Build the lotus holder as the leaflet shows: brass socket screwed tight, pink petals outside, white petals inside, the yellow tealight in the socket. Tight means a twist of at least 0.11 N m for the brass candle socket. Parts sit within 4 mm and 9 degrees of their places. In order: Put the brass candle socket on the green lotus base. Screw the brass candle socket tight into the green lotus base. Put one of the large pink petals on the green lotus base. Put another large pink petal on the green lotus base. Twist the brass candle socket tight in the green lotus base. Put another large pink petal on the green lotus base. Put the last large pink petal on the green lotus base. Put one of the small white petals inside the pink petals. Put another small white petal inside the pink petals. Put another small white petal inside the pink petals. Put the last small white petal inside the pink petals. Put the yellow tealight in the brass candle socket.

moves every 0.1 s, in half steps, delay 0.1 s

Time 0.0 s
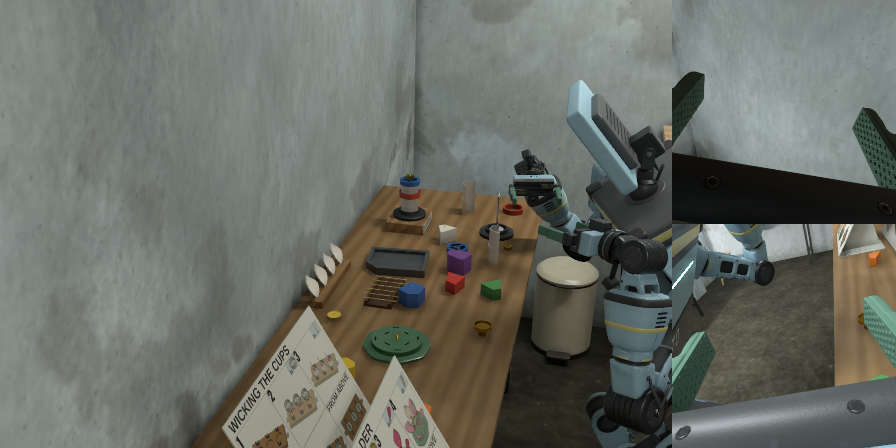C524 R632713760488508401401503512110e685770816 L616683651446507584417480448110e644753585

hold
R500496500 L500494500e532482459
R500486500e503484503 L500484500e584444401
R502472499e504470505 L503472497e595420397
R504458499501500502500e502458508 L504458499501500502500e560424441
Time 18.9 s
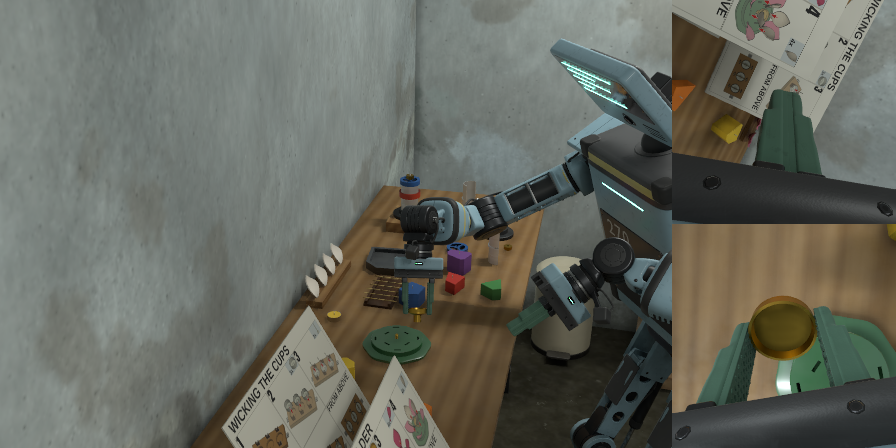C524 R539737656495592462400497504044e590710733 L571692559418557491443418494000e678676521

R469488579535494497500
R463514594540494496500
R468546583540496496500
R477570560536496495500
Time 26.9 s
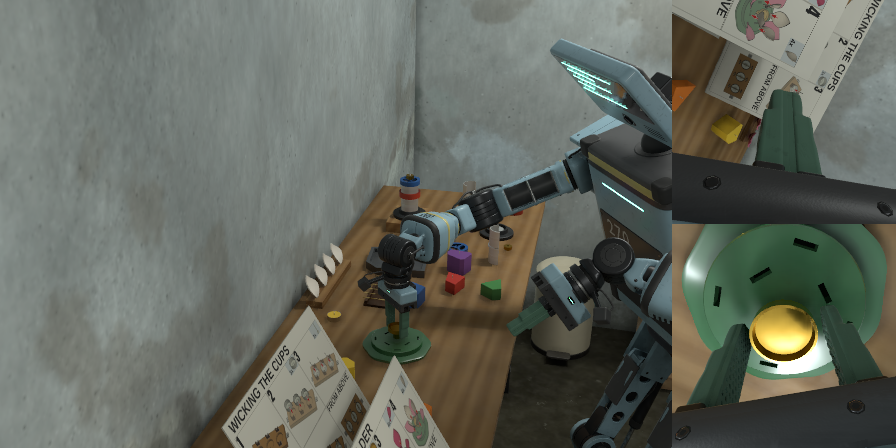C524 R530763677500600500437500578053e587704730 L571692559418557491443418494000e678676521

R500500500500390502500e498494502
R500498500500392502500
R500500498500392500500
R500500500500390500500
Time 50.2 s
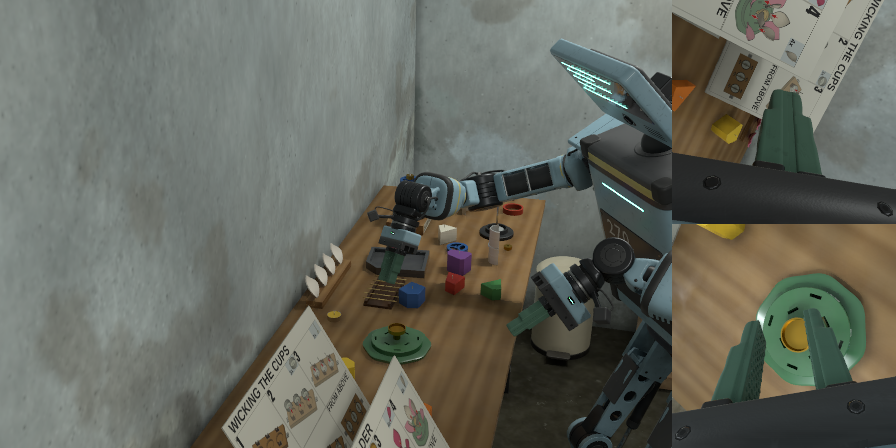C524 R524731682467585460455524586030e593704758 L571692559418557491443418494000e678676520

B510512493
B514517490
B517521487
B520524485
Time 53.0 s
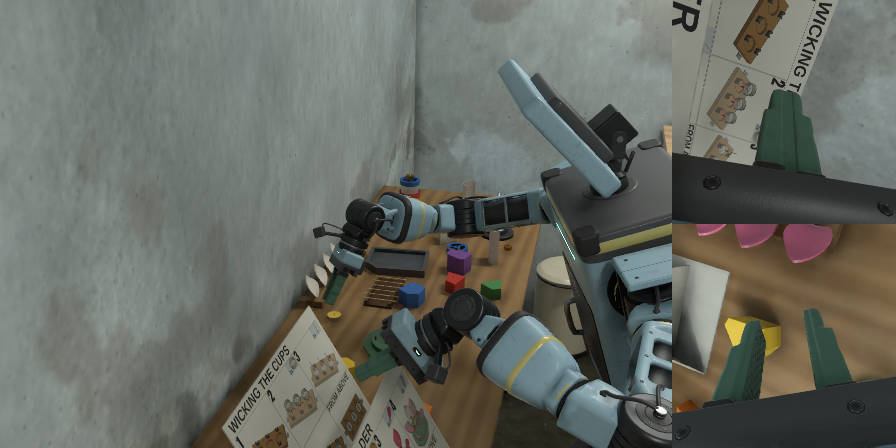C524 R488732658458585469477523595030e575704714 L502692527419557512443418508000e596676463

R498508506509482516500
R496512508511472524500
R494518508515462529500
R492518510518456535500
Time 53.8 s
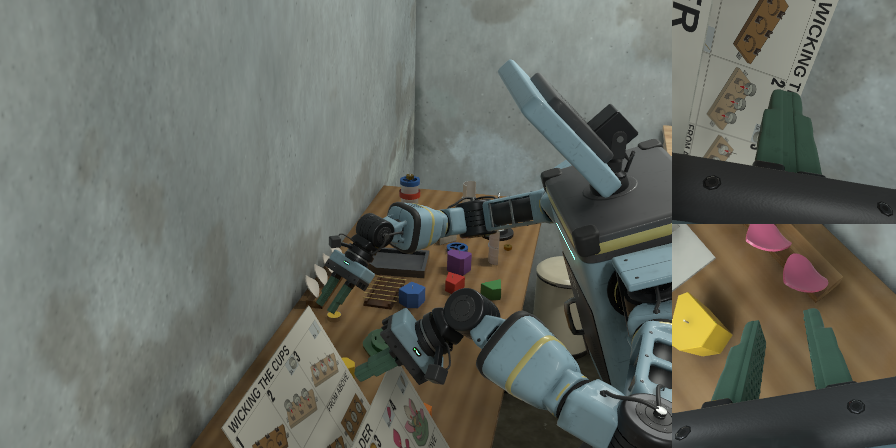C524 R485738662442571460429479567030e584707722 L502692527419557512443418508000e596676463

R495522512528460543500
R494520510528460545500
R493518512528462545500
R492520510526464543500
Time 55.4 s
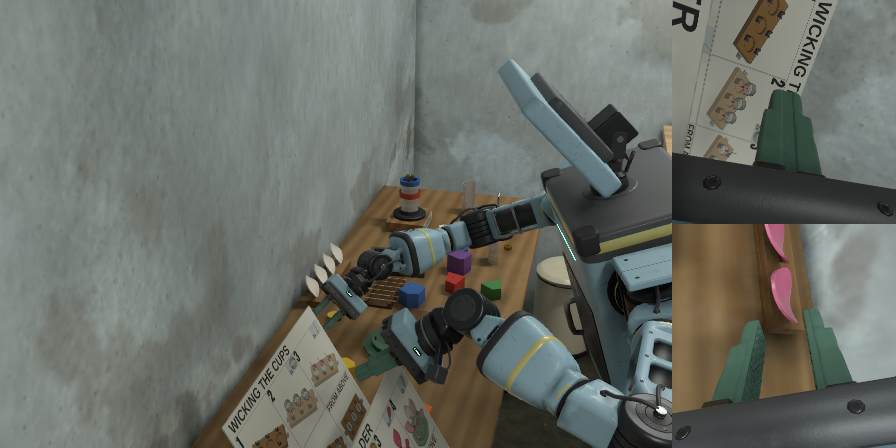C524 R476754659431552449434427515030e586713719 L502692527419557512443418508000e596676463

R462534466502496500500
R462532468
R467526474
R473520481500500500500
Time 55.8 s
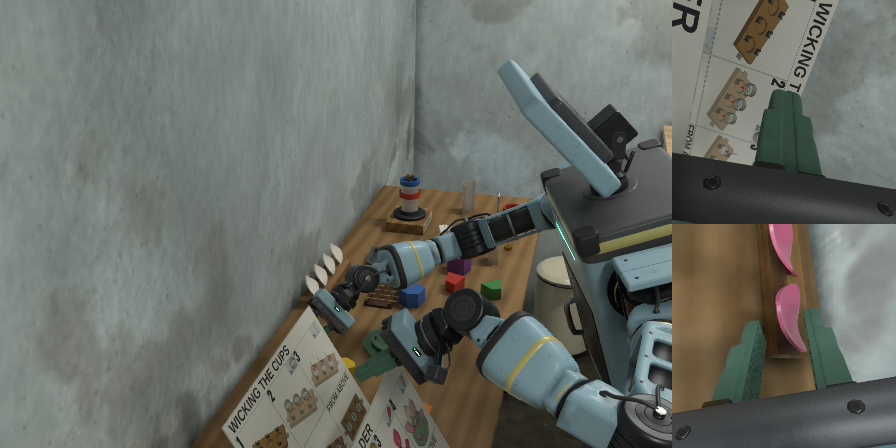C524 R470759653432552448433427513030e578716708 L502692527419557512443418508000e596676463

R479518485
R488510493
hold
hold
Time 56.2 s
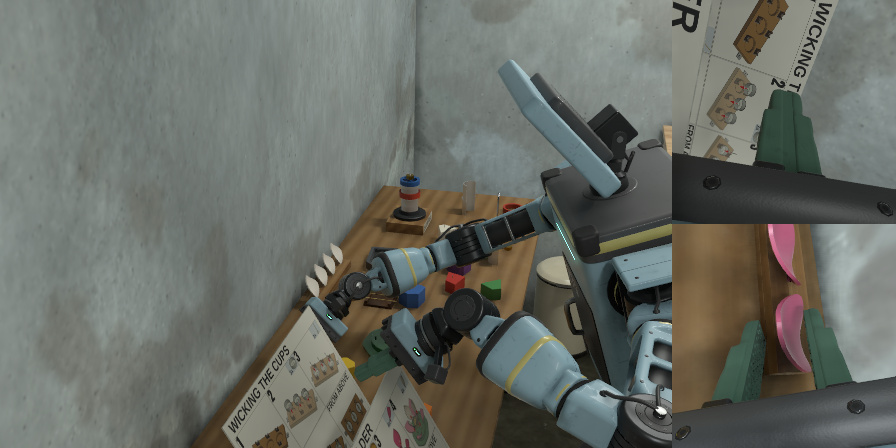C524 R467762651433552448433427513030e576717704 L502692527419557512443418508000e596676463

R500500500500500500470
hold
hold
hold
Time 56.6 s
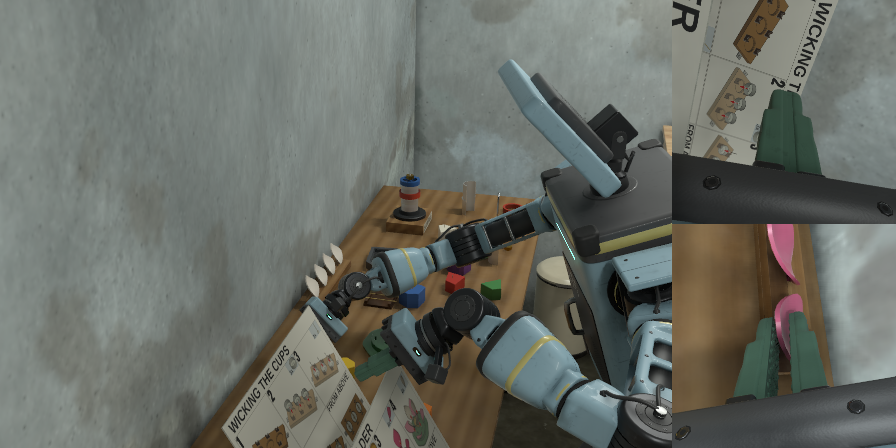C524 R467762651432552448433427513006e576717704 L502692527419557512443418508000e596676463

hold
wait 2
R502500504
R505500512
R505500524
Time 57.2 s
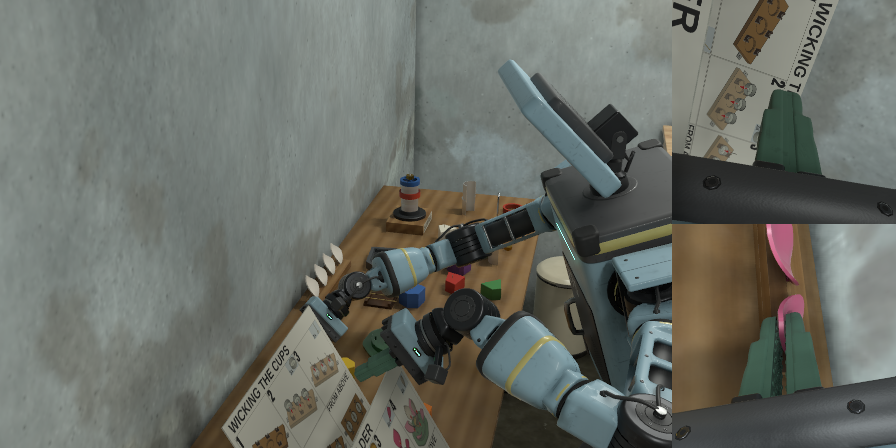C524 R467762652433552447433427513005e576717704 L502692527419557512443418508000e596676463

R508500536
R512500545
R514500551
R515500557
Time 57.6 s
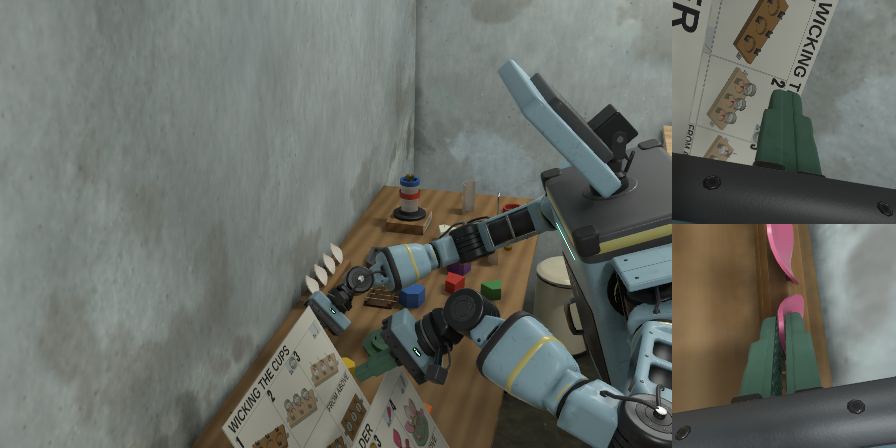C524 R470762661433552447433427513005e580717709 L502692527419557512443418508000e596676463

R515498559
R517498557
R515498557
R515500557
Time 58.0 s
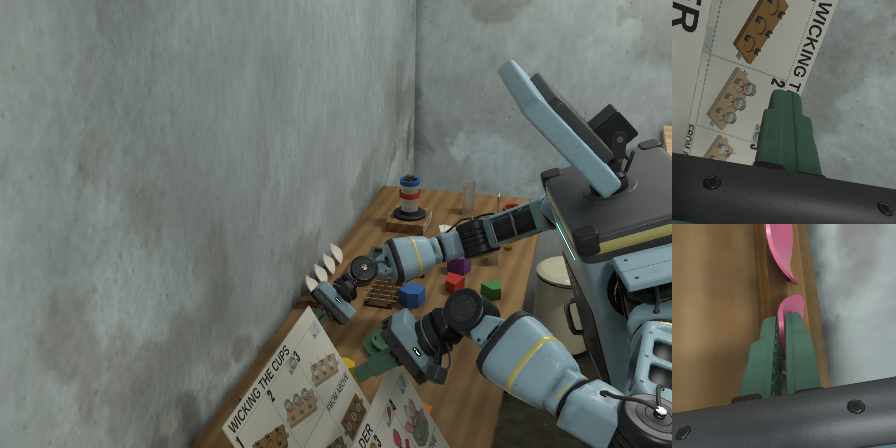C524 R473762673433552447433427513005e585717715 L502692527419557512443418508000e596676463

R517500557
R517500559
R517498559
R515498559
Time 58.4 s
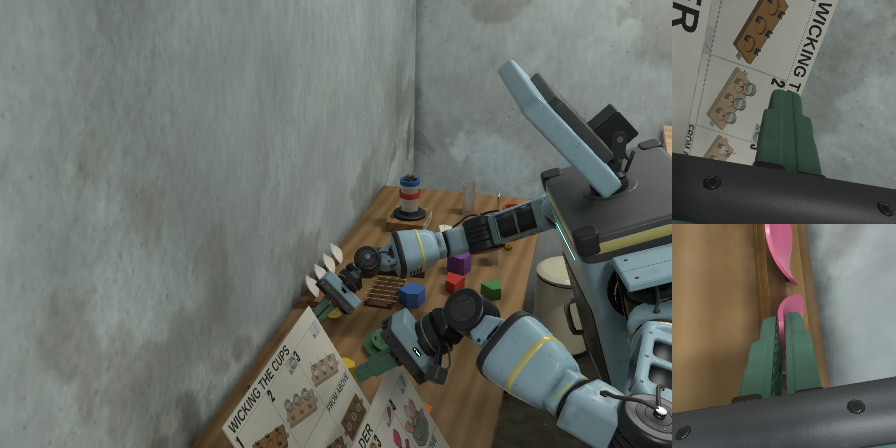C524 R476761686433552447433427513005e589716719 L502692527419557512443418508000e596676463

R515498557
R517500555
R514500553
R512500545
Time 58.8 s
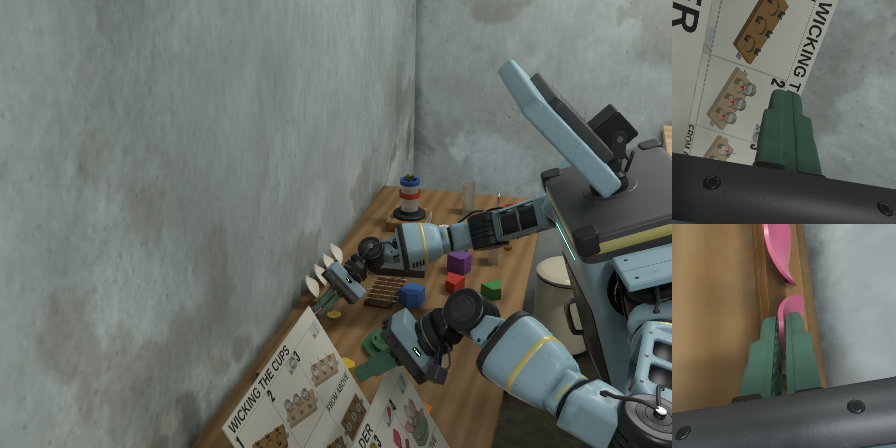C524 R480761698433552447433427513005e592716722 L502692527419557512443418508000e596676463

R510500538
R507500526
R505500516
hold
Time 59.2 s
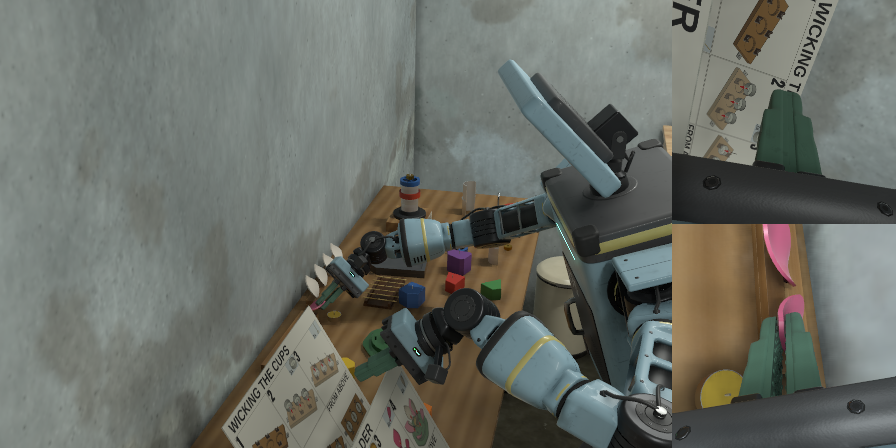C524 R481761704433552447433427513005e593715723 L502692527419557512443418508000e596676463

hold
hold
R500500502500498502500
R500498502500496502500
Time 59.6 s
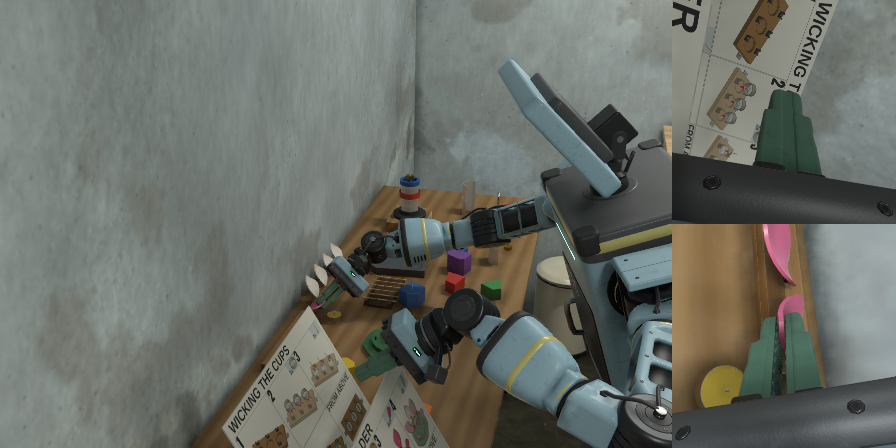C524 R481761704433552447433427513005e593715723 L502692527419557512443418508000e596676463

R500496500502502500500
R498492498502510500500
R500488498500506500500
R500482500498498500500
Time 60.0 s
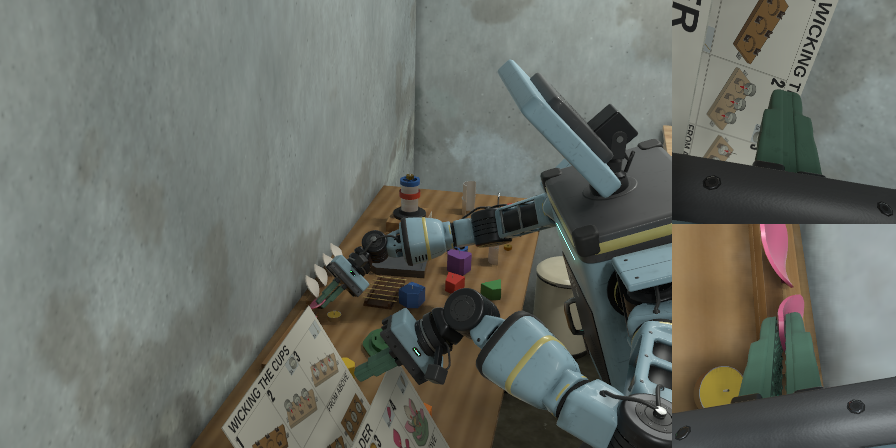C524 R481760704432552449433427514005e594714725 L502692527419557512443418508000e596676463

R500476500
R500476500
R502484500
hold
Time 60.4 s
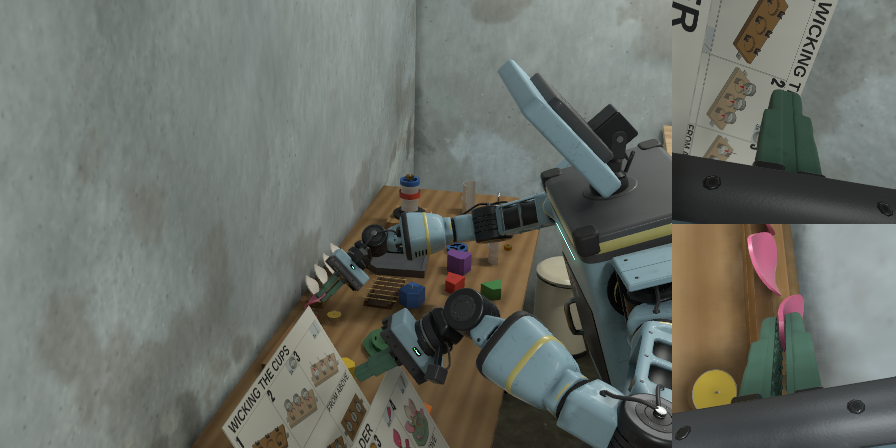C524 R481755704432552448433427514005e595713726 L502692527419557512443418508000e596676463

R500500500500498500500
hold
hold
R500488500
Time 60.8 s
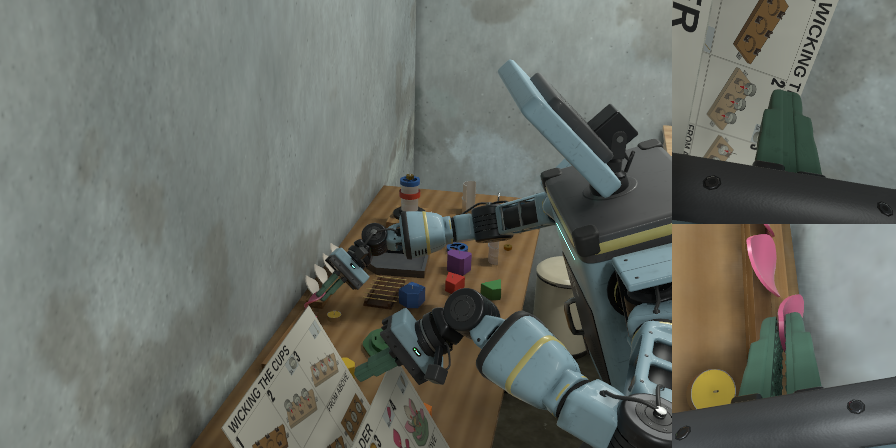C524 R481755704433552447433427514005e594713726 L502692527419557512443418508000e596676463

R502474500
R508452496500498500500e511472526
R520438489500496500500
R553442476502488500500
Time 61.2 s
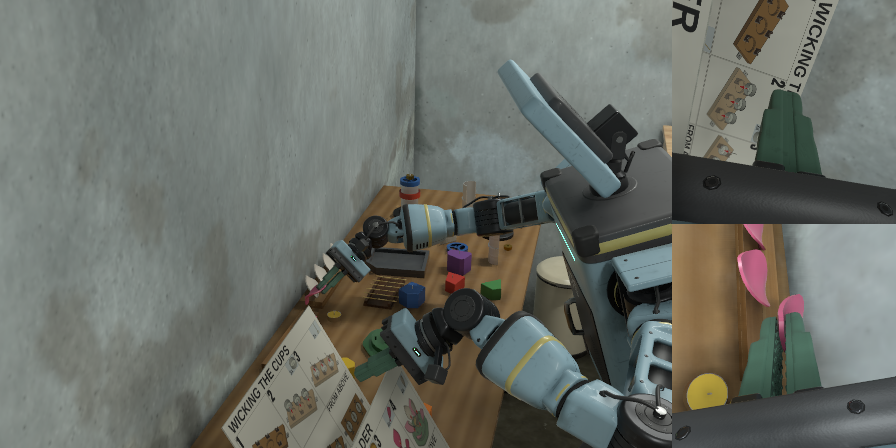C524 R483746703433552447433427513005e597707731 L502692527419557512443418508000e596676463

R582458460502480498500
R588470456500480498500
R576478462500482498500
R553486474500486500500
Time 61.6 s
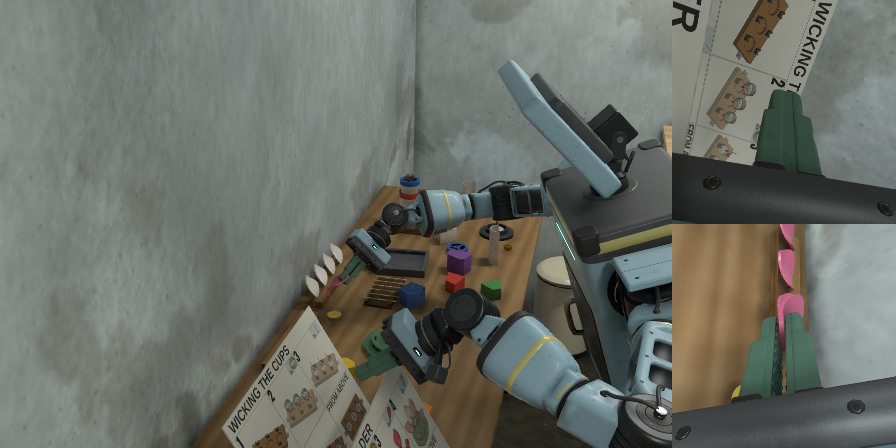C524 R502738695442553439431427502005e610701739 L502692527419557512443418508000e596676463

R533492482500492500500
R516496491
R504500498500498500500
hold
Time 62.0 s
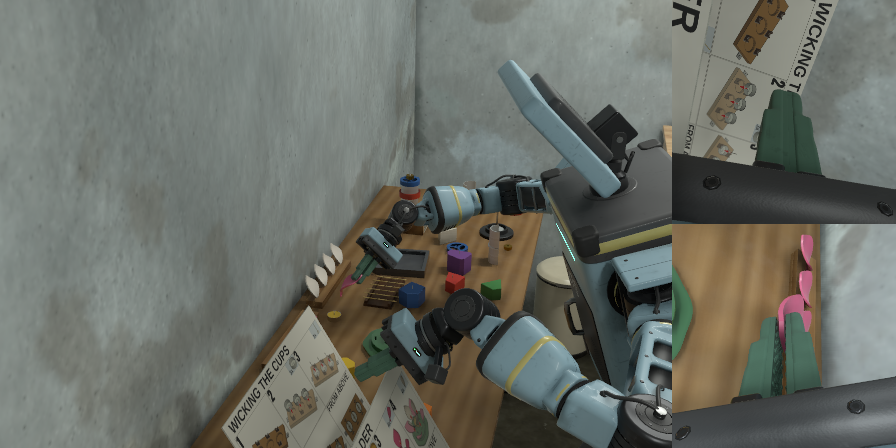C524 R505738693443553437431427500005e612700741 L502692527419557512443418508000e596676463

hold
hold
B501504493
B503511482
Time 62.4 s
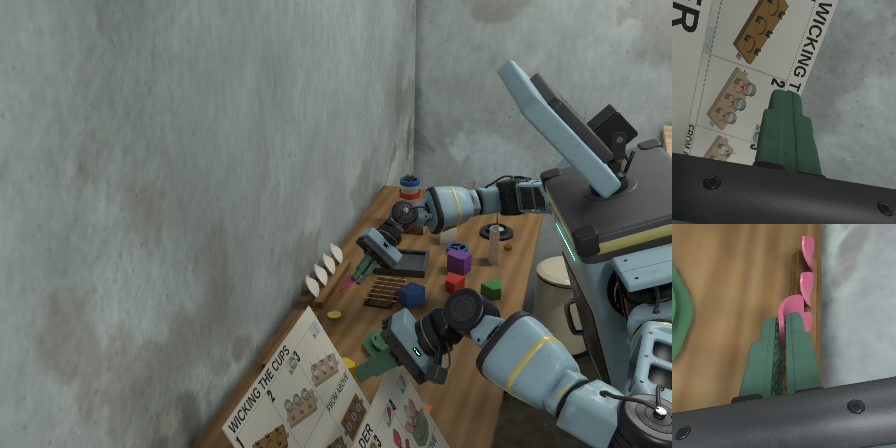C524 R506738694443553437431427501005e613700741 L502692528419557513444418509000e595676462

B505519469
B507525460
B508530453
B509531451
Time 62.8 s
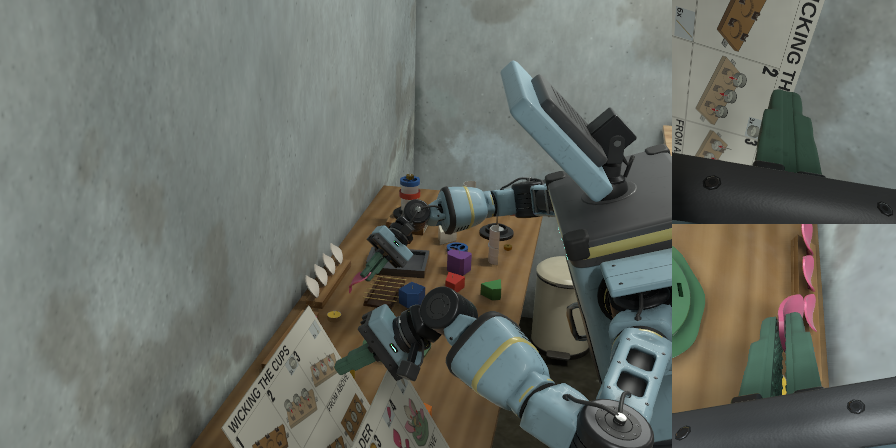C524 R513738698436553444432427508005e625700733 L491692534421557522445418515000e576676459

R500500500 B509530452
B508526457
B506521465
B504514476
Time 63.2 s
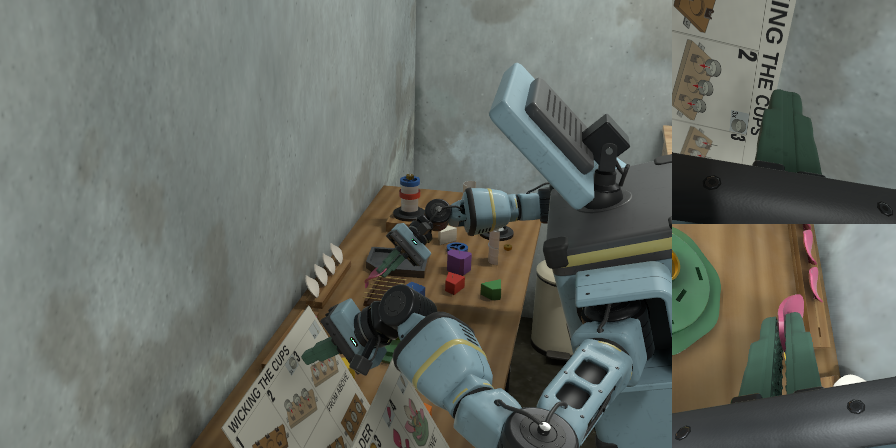C524 R522738702430553453434427517005e638700723 L478692542425557532447418522000e554676457

B501507489
hold
hold
hold
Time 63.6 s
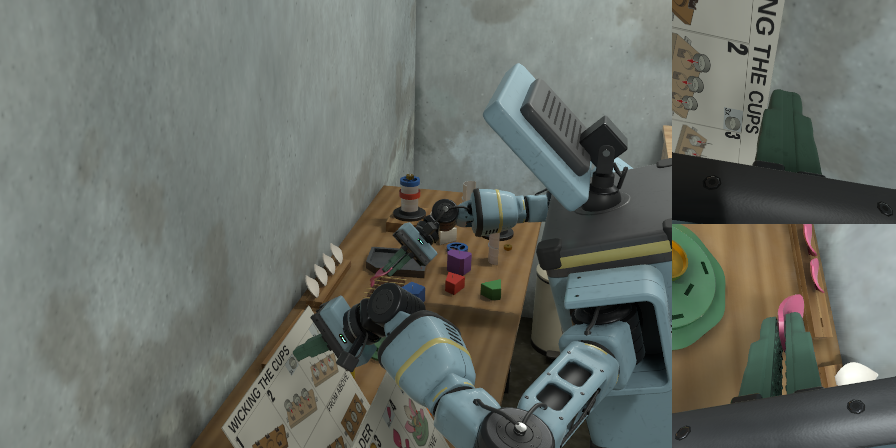C524 R524738703429553454434427519005e640700721 L478692544425557534448418523000e551676457

hold
hold
hold
hold
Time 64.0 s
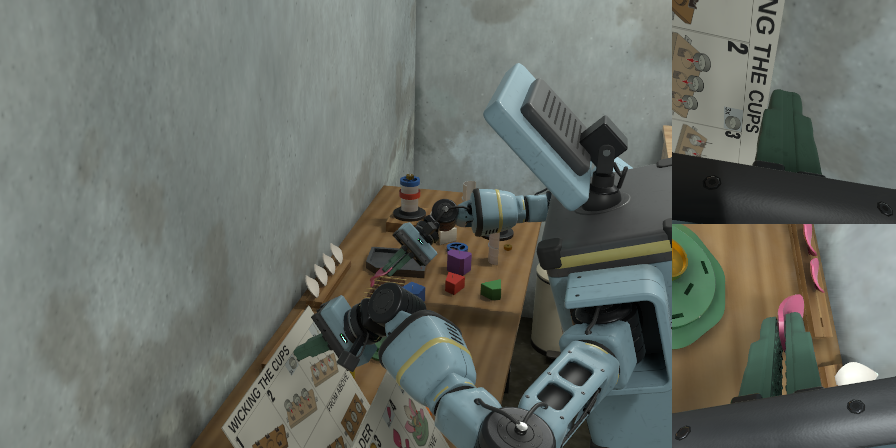C524 R524738703429553454434427519005e640700721 L477692544425557534448418523000e551676457

R510500491500496500500
R522502478500492500500
R541504459500484500500
R559504441500478500500
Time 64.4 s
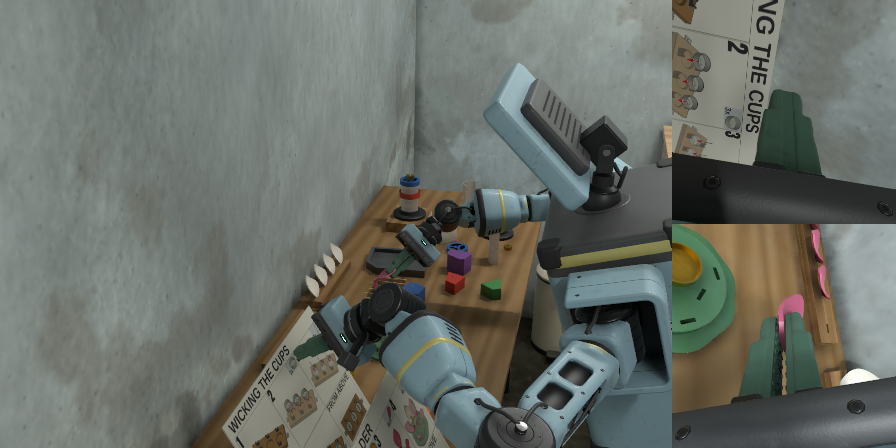C524 R529738698432553450433427514005e644699721 L477692544425557534448418523000e551676457

R574506425500472500500
R584510416500468500500
R583516418497468499500
R571526428497472499500
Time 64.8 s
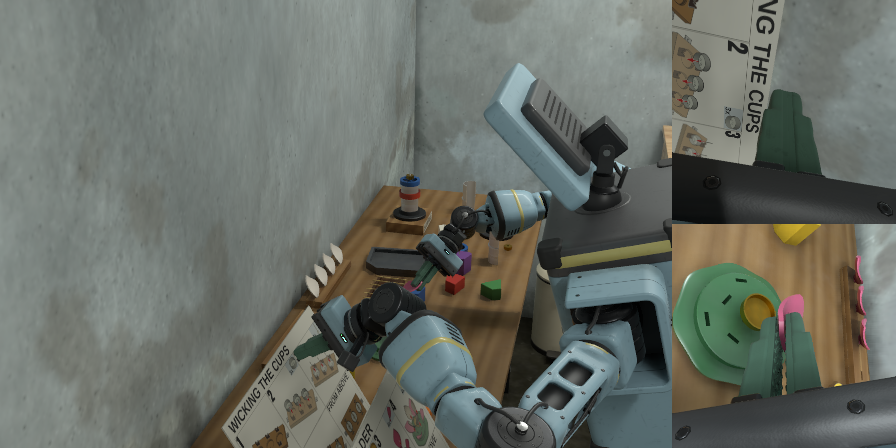C524 R548741680446553435431427499005e653694722 L477692544425557534448418523000e551676457

R546546455500482500500
R521562481500490500500
R504554494
R500536500
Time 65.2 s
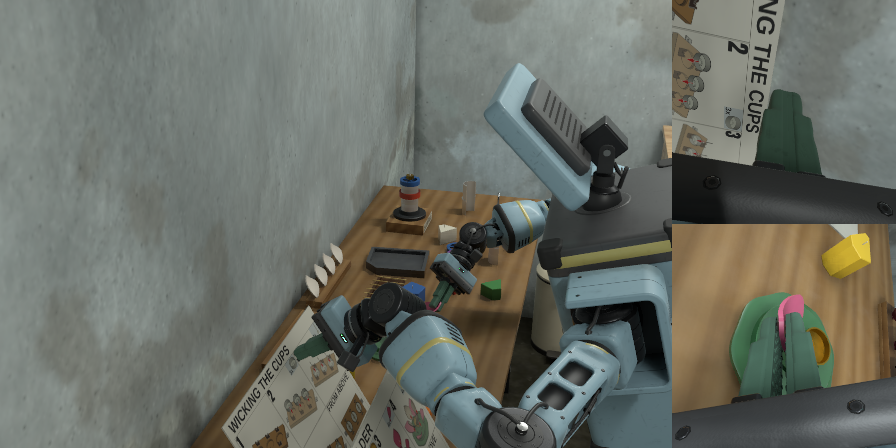C524 R553751675450552431432427494005e654698721 L477692544425557533448418523000e551676457

R501518502
hold
R500500500
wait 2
R501504497
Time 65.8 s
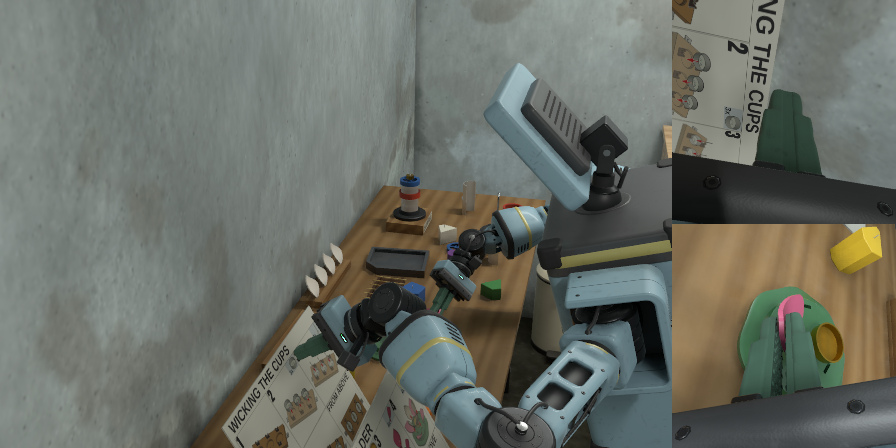C524 R553753675450553431432427494005e653699720 L477692544425557534448418523000e551676457

R505508496
R505510496501500502500
R503510497
R503510497
